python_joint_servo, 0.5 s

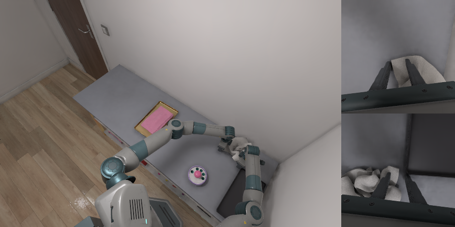R joints 74 10 -77 51 -111 84 121, 783 -92 15, 7 1 -100, -99 -15 -7, 45. L joints 76 10 -83 55 -108 83 156, 769 82 14, 7 3 -100, 93 36 7, 46. Torso joints 698. Base. Camera 149 -138 1283, 33 45 -83, 80 -61 -1
right.servo_j([1.289, 0.179, -1.352, 0.897, -1.935, 1.462, 2.120])
right.gripper.move(0.045)
left.servo_j([1.319, 0.182, -1.450, 0.956, -1.887, 1.457, 2.717])
left.gripper.move(0.046)
torso.move(0.698)
base.move(0.000, 0.000, 0.000)

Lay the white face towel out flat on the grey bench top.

right.servo_j([1.296, 0.141, -1.349, 0.805, -1.924, 1.454, 2.069])
right.gripper.move(0.026)
left.servo_j([1.320, 0.165, -1.443, 0.896, -1.872, 1.452, 2.672])
left.gripper.move(0.026)
